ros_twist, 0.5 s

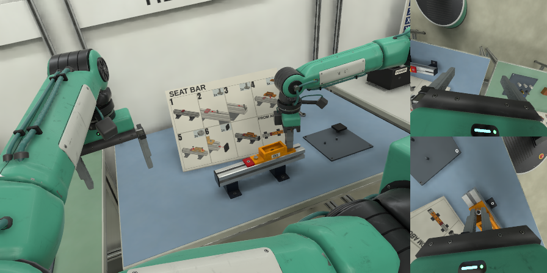R 563 33 971, 0 0 -100, -90 44 0, 12. L 419 534 1178, 0 0 -100, 0 100 0, 110. Base. Camera -79 482 1520, 81 -23 -54, -36 -92 -15

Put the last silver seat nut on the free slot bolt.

right_twist: {linear: {x: 0.000, y: -0.002, z: -0.013}, angular: {x: 0.00, y: 0.00, z: 0.00}}
right_gripper: {position: 0.000}
left_twist: {linear: {x: 0.000, y: 0.000, z: 0.000}, angular: {x: 0.00, y: 0.00, z: 0.00}}
left_gripper: {position: 0.110}
cmd_vel: {linear: {x: 0.000, y: 0.000}, angular: {z: 0.000}}
